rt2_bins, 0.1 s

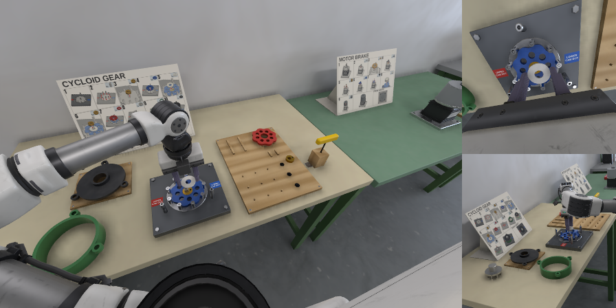R 613 -19 73, 0 -1 -100, 0 -100 1, 44. Base. Camera 246 -27 535, 66 -24 -72, -34 -94 0

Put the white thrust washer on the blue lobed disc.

0 128 131 125 128 128 128 177 128 128 128
